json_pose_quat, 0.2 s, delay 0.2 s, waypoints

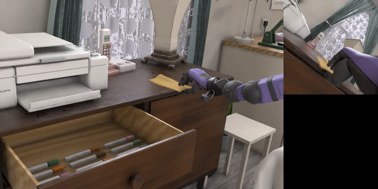R 476 73 744, 75 -6 -66, 66 0 75, 16, tips 15 29 122, 21 61 122, 4 59 123, -13 57 120, -27 59 108. Base. Camera -305 961 1123, 71 -61 -34, -63 -77 7
{"arm": {"position": [0.476, 0.073, 0.744], "rotation": [0.310, 0.653, 0.637, 0.269], "gripper": 0.016, "thumb": [0.015, 0.029, 0.122], "index": [0.021, 0.061, 0.122], "middle": [0.004, 0.059, 0.123], "ring": [-0.013, 0.057, 0.120], "little": [-0.027, 0.059, 0.108]}, "base": [0.000, 0.000, 0.000]}

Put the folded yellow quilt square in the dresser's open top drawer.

{"arm": {"position": [0.477, 0.073, 0.745], "rotation": [0.306, 0.654, 0.638, 0.268], "gripper": 0.007, "thumb": [0.015, 0.037, 0.122], "index": [0.021, 0.058, 0.122], "middle": [0.004, 0.057, 0.123], "ring": [-0.013, 0.058, 0.120]}}
